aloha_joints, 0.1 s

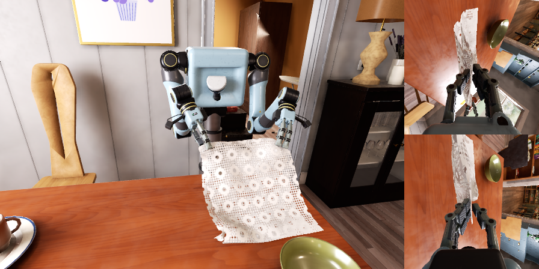R joints 22 -8 122 13 -97 -93, 548 -138 206, 66 34 -67, 71 1 70, 3. L joints 20 -4 121 20 -93 -91, 546 134 194, 65 -40 -65, 71 0 71, 5. Torso joints 407. Camera 1190 -276 527, -91 16 -38, 17 99 2
[0.344, -0.076, 2.113, 0.344, -1.628, -1.584, 0.05, 0.379, -0.131, 2.128, 0.227, -1.692, -1.616, 0.03, 0.407]

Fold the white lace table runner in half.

[0.145, -0.058, 2.198, 0.392, -1.468, -1.654, 0.04, 0.176, -0.089, 2.217, 0.320, -1.529, -1.657, 0.02, 0.407]
